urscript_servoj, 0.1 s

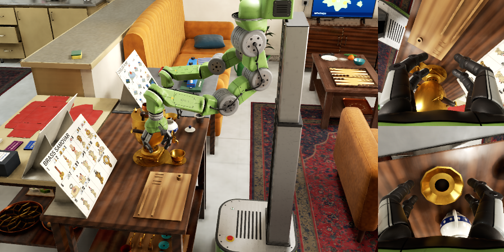R joints 9 4 43 34 151 96 -31, 549 -266 51, -1 0 -100, -99 12 1, 105, tips 18 -61 147, 18 60 147, -18 61 147, -18 -60 147. L joints 26 -16 61 68 63 -143 -115, 473 352 220, 5 -8 -100, 84 55 0, 50, tips 18 33 147, 18 -33 147, -18 -33 147, -18 33 147. Torso joints 825. Base. Camera 102 1729 1111, 14 -86 -49, -99 -15 -2
servoj([0.1518, 0.0638, 0.7567, 0.5922, 2.6360, 1.6780, -0.5425]) # right
rq_move(43) # right
set_thumb([0.018, -0.061, 0.147]) # right
set_index([0.018, 0.060, 0.147]) # right
set_middle([-0.018, 0.061, 0.147]) # right
set_ring([-0.018, -0.060, 0.147]) # right
servoj([0.4587, -0.2757, 1.0568, 1.1787, 1.0946, -2.4970, -2.0012]) # left
rq_move(154) # left
set_thumb([0.018, 0.033, 0.147]) # left
set_index([0.018, -0.033, 0.147]) # left
set_middle([-0.018, -0.033, 0.147]) # left
set_ring([-0.018, 0.033, 0.147]) # left
set_torso([0.825])
set_base([0.000, 0.000, 0.0000])

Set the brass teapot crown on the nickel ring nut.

servoj([0.1515, 0.1012, 0.6821, 0.5755, 2.6695, 1.5981, -0.5084]) # right
rq_move(45) # right
set_thumb([0.018, -0.059, 0.147]) # right
set_index([0.018, 0.059, 0.147]) # right
set_middle([-0.018, 0.060, 0.147]) # right
set_ring([-0.018, -0.059, 0.147]) # right
servoj([0.4597, -0.2780, 1.0582, 1.1800, 1.0957, -2.4980, -2.0011]) # left
rq_move(155) # left
set_middle([-0.018, -0.034, 0.147]) # left
